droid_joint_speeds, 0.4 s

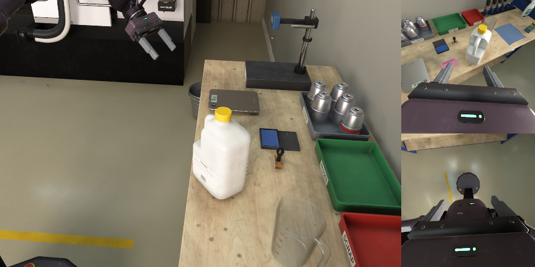R joints 168 17 -124 80 50 115 -78, 307 -23 661, 0 0 -100, 0 -100 0, 110. L joints 42 97 -32 107 -47 20 83, 543 395 354, 67 -41 -63, -53 -85 -1, 74. Torso joints 857. Camera 714 -591 795, -4 79 -61, 100 7 3

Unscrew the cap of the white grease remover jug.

[0.01, 0.01, 0.01, 0.01, 0.00, 0.00, 0.00, 0.00, 0.88, -1.21, -0.27, -0.96, -1.05, -0.24, -1.05, 0.33, -0.001]
